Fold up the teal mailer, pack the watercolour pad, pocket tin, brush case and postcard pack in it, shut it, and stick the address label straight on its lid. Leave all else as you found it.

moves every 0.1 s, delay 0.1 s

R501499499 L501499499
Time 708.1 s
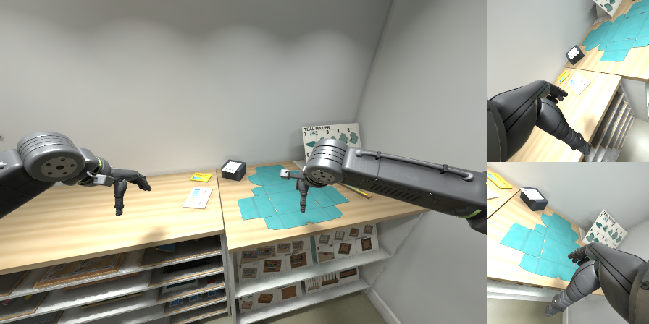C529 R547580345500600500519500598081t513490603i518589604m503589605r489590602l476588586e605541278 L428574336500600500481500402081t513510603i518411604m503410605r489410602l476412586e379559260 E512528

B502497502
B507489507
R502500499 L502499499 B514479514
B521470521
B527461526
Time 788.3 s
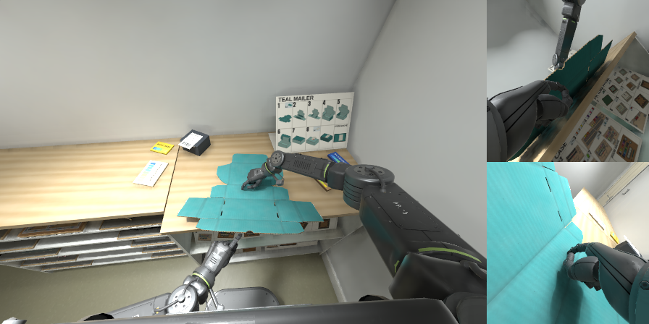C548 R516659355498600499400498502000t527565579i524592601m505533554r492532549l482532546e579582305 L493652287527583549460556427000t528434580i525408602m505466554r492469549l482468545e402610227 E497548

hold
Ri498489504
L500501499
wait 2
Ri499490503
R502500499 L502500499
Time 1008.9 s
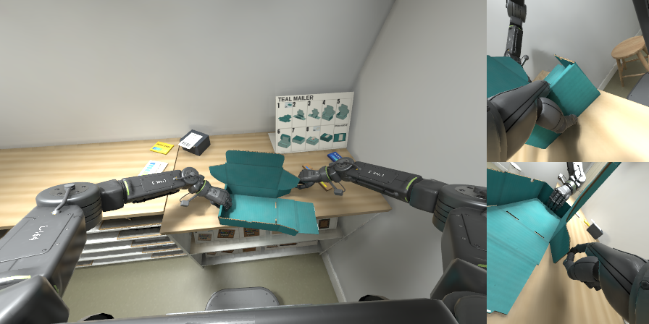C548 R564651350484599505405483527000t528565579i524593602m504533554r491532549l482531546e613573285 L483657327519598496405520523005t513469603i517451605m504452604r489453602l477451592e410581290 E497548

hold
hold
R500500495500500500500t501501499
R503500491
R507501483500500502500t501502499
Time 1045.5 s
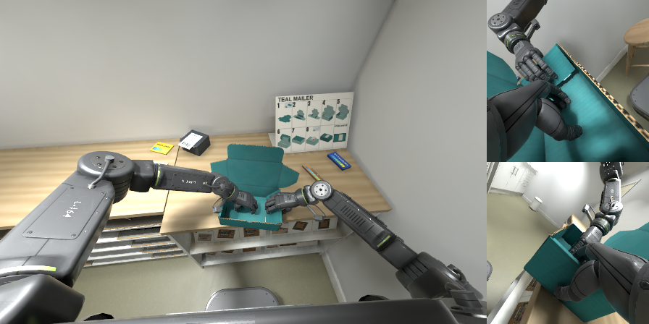C548 R535652321471596501404471502037t513515604i518565605m503564605r490566602l477563592e605606260 L505657325500600500400500506043t512488604i517431605m503433605r489432602l477430592e427571303 E497548

R500502500500499500500t501513498i500494500r500498500
R500505500500499499500t501515497i500492499m500496500r500498500l500498500
R501507500500499498500t501516497i499492499r500498500
R501508499500498497500t501517496i499491498m500495499r500498500l500497500
Rt501516496i499491498m500495499r500497499l500497500
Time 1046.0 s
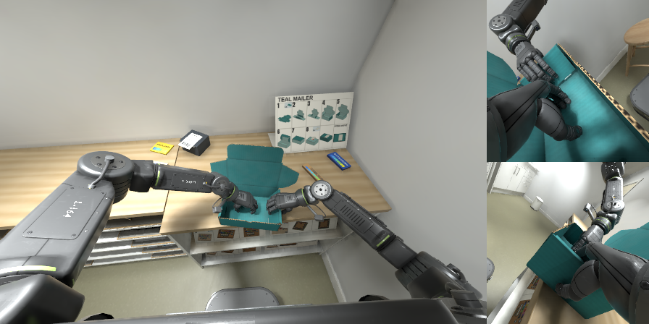C548 R536654322473596500404473501026t513522603i517560605m503560605r490563602l477560592e604606260 L505657325500600500400500506043t512488604i517432605m503433605r489432602l477430592e427571303 E497548

Rt501515496i500491498m500495499l500497500
Rt501511498i500494499m500498500
Rt501506499i500497500m500500501r500499500
Rt500502500i500499500m500502500r500500501
R497503500t500500501i500500501m500502500
R498503500t500505500i500497500m500500499
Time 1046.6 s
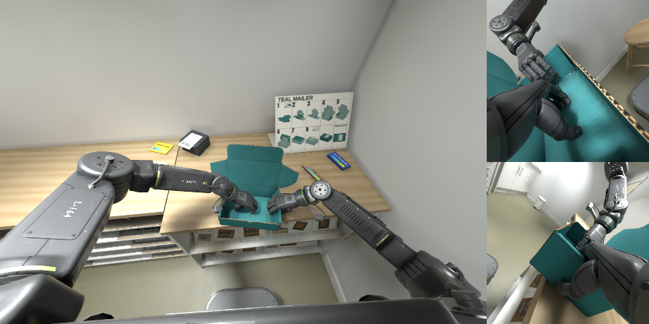C548 R536655321474597500403474500024t513522603i518558605m503558604r490561602l477557592e604606261 L505657325500600500400500506043t512488604i517431605m503433605r489432602l477430592e427571303 E497548

R500503500500500499500t502517495i500492498m500496499r500497499
R501503500500500498500t502525491i500487496m500494499r500496499
R502503500500500497500t502524491
R502504500500500497500t502525490i499484495m500493498r500497500l500497500
Ri499483495m500491498
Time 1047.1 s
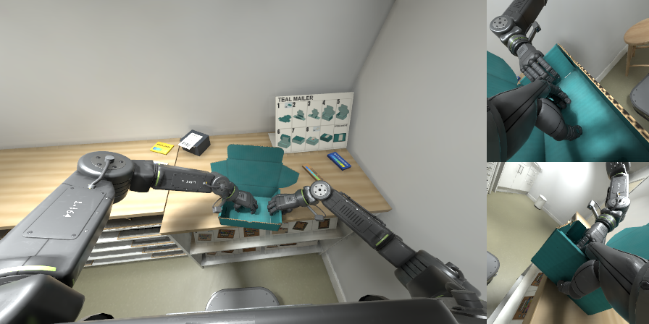C548 R537655322476597500403476500020t513526603i518559605m503558604r490558601l477557592e605606261 L505657325500600500400500506043t512488604i517431605m503433605r489432602l477430592e428571303 E497548

Rt502522491r500498500
Rt502520493i500484496r500497500
Rt501518494i500485496m501492498
Rt501516495i500486497
hold
R501503500t502524490i499482494m500490496r500496499
R503503500t502525490
R504503500
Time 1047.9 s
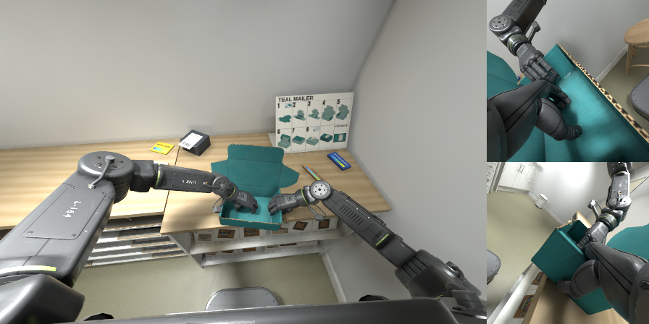C548 R537655322477597500403477499018t513526603i518557605m503556604r490556602l477555592e605606261 L505657325500600500400500506043t512487604i517431605m503432605r489432602l477430592e428571303 E497548

R504502500
hold
R503502500
Rt502521491i499483495r500496499
hold
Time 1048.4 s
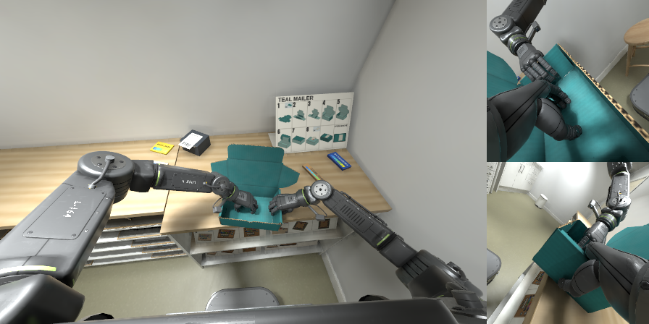C548 R538655322477597500403477499015t513529603i518557604m503556604r489555602l477555592e606605261 L505657325500600500400500506043t512487604i517431605m503432605r489432602l477430592e428571303 E497548

hold
hold
hold
R502501500500501501500
R503500500500501502500
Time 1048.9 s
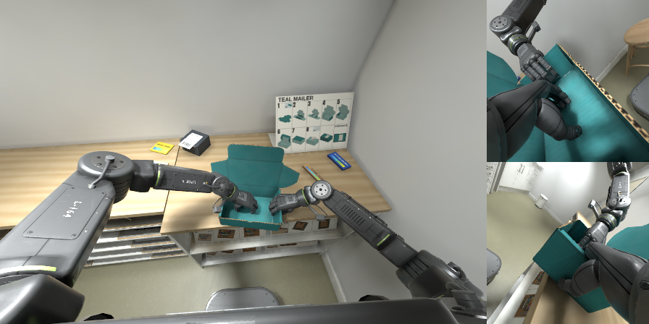C548 R538655321477597500403477500014t513529603i517556605m503555604r489554601l477554592e606605261 L505657325500600500400500506043t512487604i517431605m503432605r489432602l477430592e428571303 E497548

R504500500500500504500
R504500500500500504500
R504499500500500505500t502522491i500481494m501489497r501496499l500497499
R505498500500501505500
hold
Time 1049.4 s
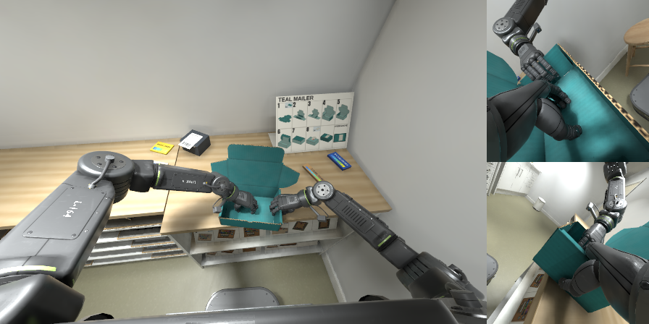C548 R539655321472596500404472499012t512529603i518554605m504553604r490553601l477553592e606606259 L505657325500600500400500506043t512486604i517430605m503432605r489432602l477430592e428571303 E497548

hold
Rt502524489i498485494m500493497
hold
hold
R501499500501500500500t502518493i499489496m500495498
R501499500501500498500t500506498i500496499m500498499r500499500
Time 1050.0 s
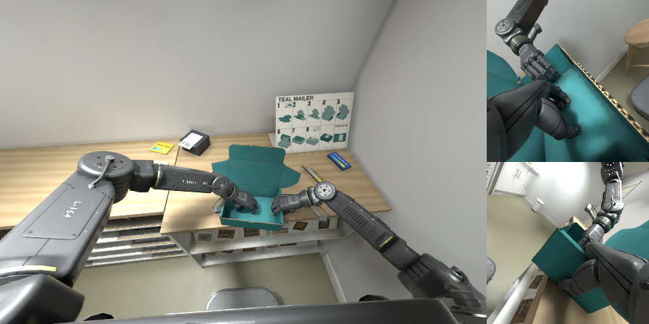C548 R539655321471596500404471500011t513529604i518552605m504551604r490551601l477552591e606606259 L505657325500600500400500506041t512484604i517430605m503432605r489432602l477430592e428571303 E497548

R501500500500500496500t500499500i500501500m500501500r500501500l500501500
R500500500500500496500
R500500500500500497500
L498505499
hold
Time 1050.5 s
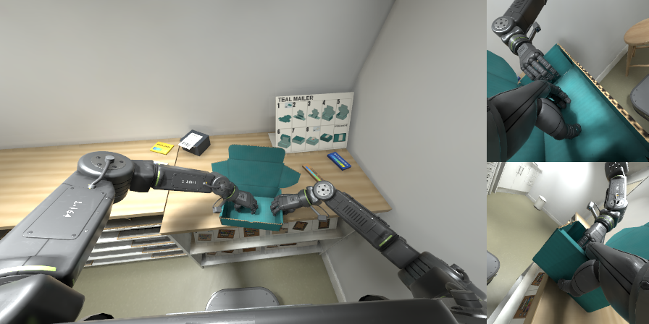C548 R539655321475597500403475499014t513527604i518555605m504554604r490553601l477553591e606605260 L505657325500600500400500506041t512485604i517430605m503433605r489432602l477430592e428571303 E497548

Ri500498500
Ri500497499m500498499
hold
R501500500t500502501i499501500m500502501r499497501l500496501
hold
R502500500r500502501l500496500
Rt500504498i500497499m500499500r500498499l501501500
Rt502516494i500491498m500496499r501497499
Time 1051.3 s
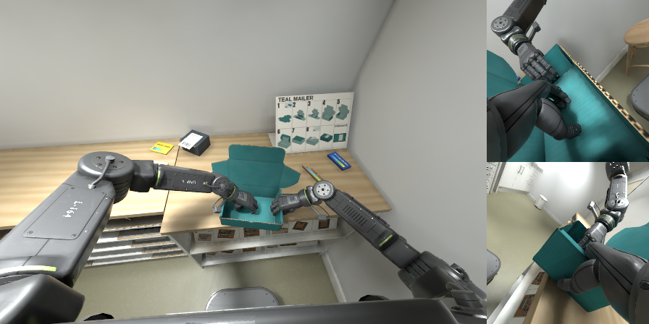C548 R540655321476597500403476499012t513530604i518555605m504555605r489553602l477553592e606605260 L505657325500600500400500506041t512485604i517430605m503433605r489432602l477430592e428571303 E497548

Rt503526487i499485495m500493497r500495498
Rt503527486i499484494m500492497l500498499
Ri499484494m500492497r500495498l500496499
Rt503525487
hold
hold
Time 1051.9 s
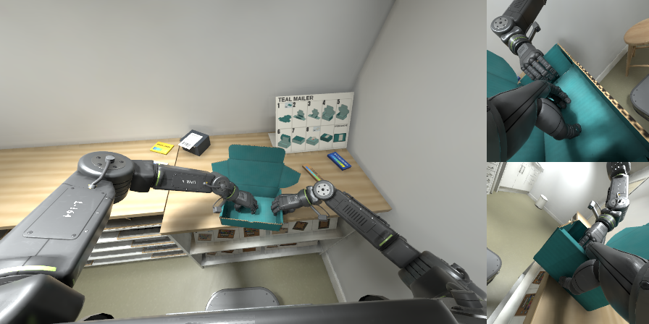C548 R540655321476597500403477499008t513532603i517553604m504552604r489551601l477551592e606605260 L505657325500600500400500506041t512485604i517430605m503433605r489432602l477430592e428571303 E497548

hold
R501500500500501502500 L498507499
R502499500500501504500 L498508499
R502499500500501506500
R503498500500501507500
R504498500500501507500
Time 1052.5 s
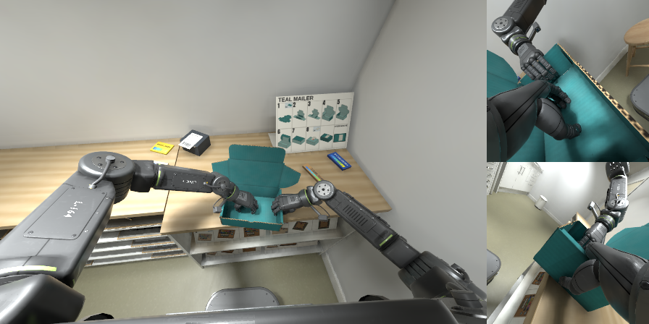C548 R540655321474597500403474499007t513532603i517552604m504551604r489550601l477551592e606605260 L506657325500600500400500506041t513485604i518430605m504433605r489432602l477430592e428571303 E497548

R505497500500501507500
hold
hold
Rt503527486i500488496m500497498r501499500l499498500
hold
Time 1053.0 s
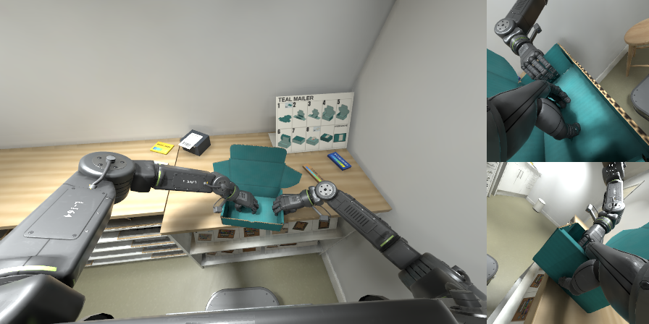C548 R541655321472596500404472499008t513531603i518552604m504551604r490550601l476551592e606605259 L506657325501600500400501506040t512483604i518429605m503431605r489432602l477430592e428571303 E497548

hold
R501498500500501502500t501514494i500494498m500498499r500499500l500499500
R500499500500501498500t499500500i499500500m500500501r499500500l501500500
R499499500500501495500t500499500i499501500m500501500r499501500l500501500
R498499500500501493500l500501500
R497500500500501491500l500501500
